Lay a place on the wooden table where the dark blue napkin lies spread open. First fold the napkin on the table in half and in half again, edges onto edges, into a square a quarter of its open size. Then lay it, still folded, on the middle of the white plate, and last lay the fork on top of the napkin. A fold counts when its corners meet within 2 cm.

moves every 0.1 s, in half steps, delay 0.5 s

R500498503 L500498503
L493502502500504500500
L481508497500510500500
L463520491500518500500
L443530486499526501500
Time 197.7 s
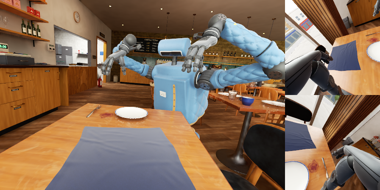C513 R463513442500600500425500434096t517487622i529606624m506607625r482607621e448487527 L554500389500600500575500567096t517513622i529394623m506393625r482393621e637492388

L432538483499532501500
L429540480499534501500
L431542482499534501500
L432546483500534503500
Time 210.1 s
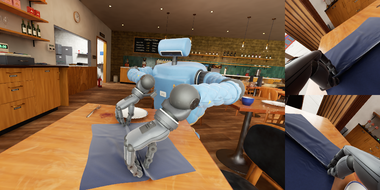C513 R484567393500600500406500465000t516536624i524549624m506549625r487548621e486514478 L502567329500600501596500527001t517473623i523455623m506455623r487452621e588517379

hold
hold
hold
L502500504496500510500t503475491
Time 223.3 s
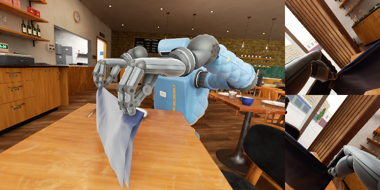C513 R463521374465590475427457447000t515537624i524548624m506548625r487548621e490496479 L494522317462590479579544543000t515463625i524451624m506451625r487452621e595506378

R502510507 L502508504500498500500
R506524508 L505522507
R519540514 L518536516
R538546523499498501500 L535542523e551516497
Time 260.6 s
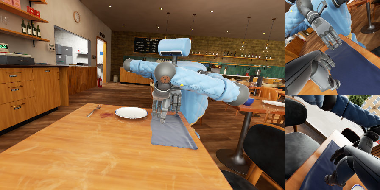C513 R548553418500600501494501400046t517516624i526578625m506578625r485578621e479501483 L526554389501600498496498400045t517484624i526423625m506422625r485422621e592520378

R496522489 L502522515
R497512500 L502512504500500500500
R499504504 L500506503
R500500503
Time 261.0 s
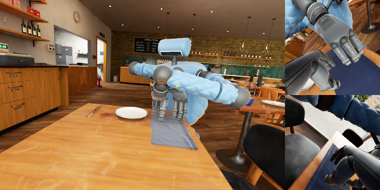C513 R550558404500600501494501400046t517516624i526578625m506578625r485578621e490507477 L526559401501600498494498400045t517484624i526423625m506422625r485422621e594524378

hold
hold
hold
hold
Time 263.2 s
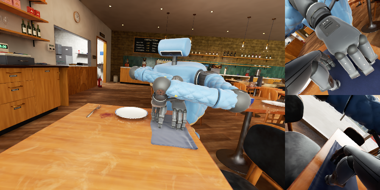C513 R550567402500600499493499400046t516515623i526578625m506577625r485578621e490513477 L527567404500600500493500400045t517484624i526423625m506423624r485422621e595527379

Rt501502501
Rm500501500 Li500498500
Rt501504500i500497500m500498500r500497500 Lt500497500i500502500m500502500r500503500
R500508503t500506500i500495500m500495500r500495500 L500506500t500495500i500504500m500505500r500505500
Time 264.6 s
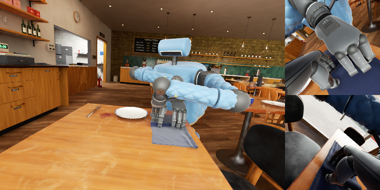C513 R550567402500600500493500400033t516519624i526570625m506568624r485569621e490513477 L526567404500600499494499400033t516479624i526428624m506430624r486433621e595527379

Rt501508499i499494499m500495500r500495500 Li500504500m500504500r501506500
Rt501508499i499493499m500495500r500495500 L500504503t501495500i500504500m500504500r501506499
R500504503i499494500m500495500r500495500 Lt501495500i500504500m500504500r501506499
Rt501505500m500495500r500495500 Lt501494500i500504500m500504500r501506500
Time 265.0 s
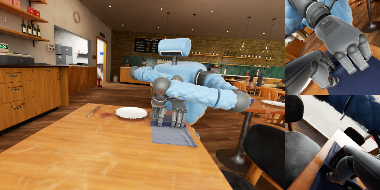C513 R550567402500600500493500400023t516524624i525563625m506562625r486562621e490513477 L527567404500600500494500400024t516474624i525432624m506434624r486440621e595527379

Rt501505500i500495500m500495500r500495500 L501506501t500494500i500504500m500504500
R500506503t500505500i499494499m500495500r500495500 Lt500494499i500504500m500505500
Rt500506500m500495500r500495500 Lt500493499i500504500m500505500
Rt501503499i500498499m500499499 Lt501493499i500504500m500505500
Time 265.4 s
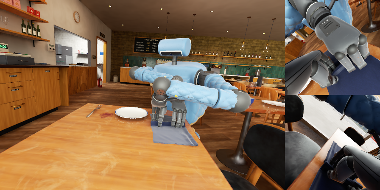C513 R550567402500600500493500400009t516531624i524556624m506556625r487556621e490513477 L527567404500600499494499400016t516470624i525436624m506439624r487448621e595527379

Rt502513496i499493497m500496498 Li500504500m500505500
Rt503524491i499487494m500493496 Lt500496500i500504500m500505500
R500504503t504530487i499483492m500490495 Lt500495500i500504500m500505500
Lt500499500i500505500m500500499
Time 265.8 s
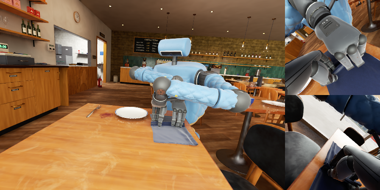C513 R550567402500600499493499400000t516534624i524550625m506551625r487550621e490513477 L527567404500600499494499400004t516464623i525442624m506445624r487453621e595527379

R500506503t504529488 Li499506499m500499499
Li499507499
L500506500t501487496i499507497m500505498
Lt503477491i499511494m500508497
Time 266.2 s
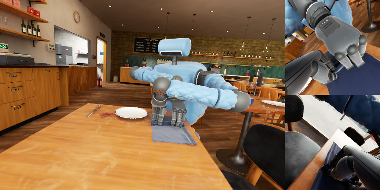C513 R550567402500600500493499400000t516535624i524550624m506550625r487548621e490513477 L527567404500600500493500400000t516462624i524445625m506449625r487453621e595527379

Lt504469487i499516492m500510496
Lt504470487
hold
hold
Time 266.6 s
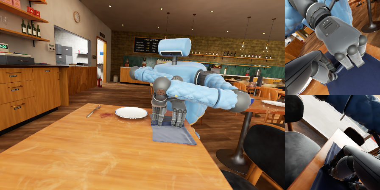C513 R550567402500600499493499400000t516536624i524550625m506550625r487548621e490513477 L527567404500600500493500400000t516463624i524447626m506447625r487453621e595527379

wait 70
R501492501e499512501 L500492500
R501476501497498500500 L501474499499498499500
R504448501494496500500 L501446496497496500500
R507424501493494499500 L504424496497494500500
R507414498493494499500e496454504 L505414494497494500500
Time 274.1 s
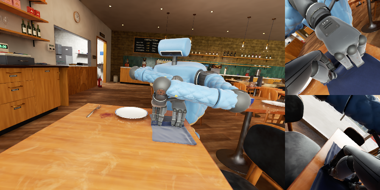C513 R550567402500600499493499400000t516536624i524550625m506550625r487548621e490513477 L527567404500600500494500400000t516460624i524446625m506448625r487453621e595527379

R506416500493494499500e499434507 L505414491499494499500
R505414497492494501500e501432511 L505416491499492499500
R508416497492492501500e506436511 L505418491497492500500
R511430491491488498500e508440512 L510428482496490499500
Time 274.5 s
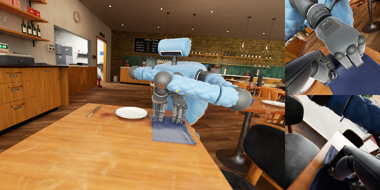C513 R550560402500600497495497400000t516536624i524550625m506550625r487548621e490512477 L527559402501600498496498400000t516460624i524445625m506448625r487453621e595525378

R513442485490484496500e509450511 L514440475494484498500
R512458484488478495500e498476509 L517458469493476496500
R509472487487472494500 L519472466491472495500
R508480485485470492500 L523478462490470496500
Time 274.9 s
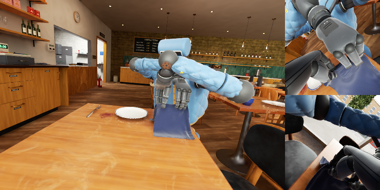C513 R551541400500600491500491400000t516536624i524550625m506550625r487548621e490499479 L528541400501600497501497400000t516460624i524446625m506448625r487453621e595517378

R510482485485470492500e483520501 L525482460490470496500
R513484482487470494500e490512502 L526482459488470495500
R514484481487470494500e494520498 L526484459488470495500
R514486481485470492500e498526493 L526484459488470495500e526488501
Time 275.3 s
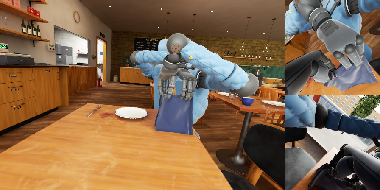C513 R554530397504599484515483402000t516536624i524550625m506550625r487548621e491488481 L532530394504600493515492401000t516460624i524446625m506447625r487453621e597511378

R514484481485470492500e501526493 L526484459490470496500e524486503
R513484482485470492500e505532488 L525482460490468496500
R514486481485468492500e510538485 L523484459488468495500
R511486478484470494500e517542483 L524484457488470495500
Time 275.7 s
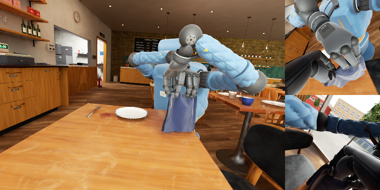C513 R557527392514596476535472411000t516536624i524550625m506550625r487548621e487491482 L537526384509599486537484408000t516459624i524446625m506447625r487453621e604508378

R513484482486472495500e524546482 L525484460490472496500
R511488488490478496500e525538484 L520486472491478498500
R507494493493484496500e521526489 L510490482494486498500
L504492493496494499500
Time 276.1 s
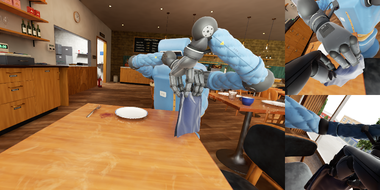C513 R561524387526592471553461424000t516536624i524550625m506550625r487548621e488496480 L543524374516597482557476421000t516459624i524446625m506447625r487453621e610505378

R502496504
L500498503
hold
hold
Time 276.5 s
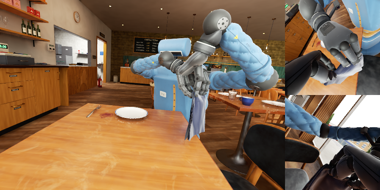C513 R563521382536588468564452440000t516536624i524550625m506550625r487548621e493504476 L548521365523595479570469436000t516459624i524446625m506447626r487453621e614503379

hold
hold
hold
hold
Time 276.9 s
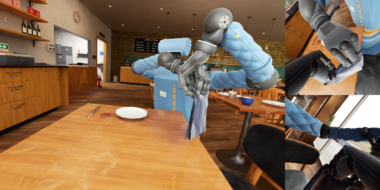C513 R563521382536588468565452441000t516536624i524550625m506550625r487548621e493504476 L548521365523595479571469436000t516459624i524446625m506447626r487453621e614503379

hold
hold
hold
hold
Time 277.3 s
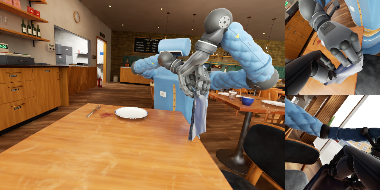C513 R563521382536588468565452441000t516536624i524550625m506550625r487548621e493504476 L548521365523595479570469436000t516459624i524446625m506447626r487453621e614503379

R500508506 L499508504
R498522509499498501500e493510502 L498522506
R487538518500498503500e476510509 L488540513501498501500
R475546528e459516517 L473550524
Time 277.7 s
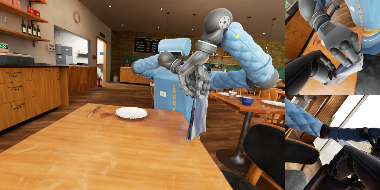C513 R563521382536588468565452441000t516536624i524550625m506550625r487548621e493504476 L548521365523595479570469436000t516459624i524446625m506447626r487453621e614503379

R457544545503500503500e439516526 L454546542
R441536560e426512536 L440536556
R432530565503500503500e422510546 L432530562
R434530565504500504500e431512548 L430528564
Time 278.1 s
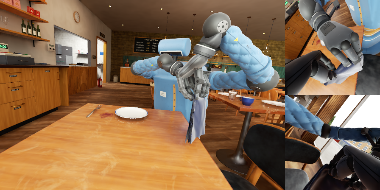C513 R563525383536588468566452442000t516536624i524550625m506550625r487548621e492505477 L548525366523595479571469436000t516459624i524446625m506447626r487453621e615504379

R438534560504498504500e439526545 L436534561500500500500
R442540556504498504500e445534547 L440540556
R449546548504500504500 L448546547
R461550541504500504500 L457548539
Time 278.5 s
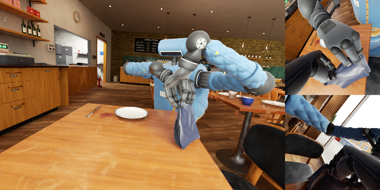C513 R552535393534589469566454441000t516536624i524550625m506550625r487548621e479506483 L537535375523595479571469437000t516459624i524446625m506447626r487453621e612508378

R467556535504500504500 L464554535
R467556532504500504500 L465556533
R468554533504500504500 L467556532
R469552532504500504500e480526525 L468552530e469520505
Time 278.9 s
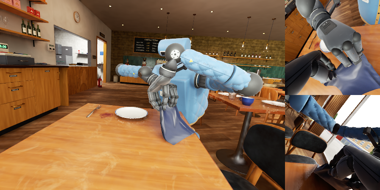C513 R538543405531591472568458440000t516536624i524550625m506550625r487548621e464510494 L523543387523595479571469437000t516459624i524446625m506447626r487453621e601510377

R477540525 L474540523
R484526518501500501500 L484524515
R494512510 L492510509
hold
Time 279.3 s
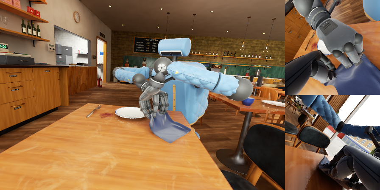C513 R530556412529592474569461439000t516536624i524550625m506550625r487548621e458516501 L515556395523595480571469437000t516459624i524446625m506447626r487453621e594515378

hold
hold
hold
hold
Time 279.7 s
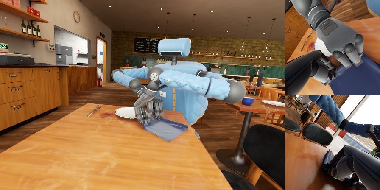C513 R525564416527593476570463438000t516536624i524550625m506550625r487548621e454521506 L510564399523595480571469437000t516459624i524446625m506447626r487453621e589518379

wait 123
Rm500491495
Rt504522491i499488495m500496497r500503500 Lt504479491i499512495m500506496r500496500
Rt502504498i501505500m500510500r499514501 Lt502499497i500496499m500492499r498483502
Rt501486500i502520501m500518501r498523501 Lt501518500i501487500m500484500r498473502
Rt501480501i502523500m500521500r498525501 Lt501523501i502484500m500481500r498481500
Rt501480501i502520500r499515499 Lt500523501i502484500m500485500r499492498
Rt500490500m500509499 Lt500511500i501490499m500491499r499495498
Rt500498500i500503500 Lt500503500i501495500
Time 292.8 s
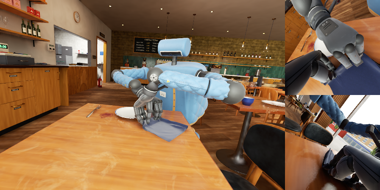C513 R525564416527593476570464438000t516536624i524550625m506550625r487549621e454521506 L510564399523595480571469437000t516459624i524446625m506447626r487452621e589519379

Rt500499500 Lm500499500
hold
hold
hold
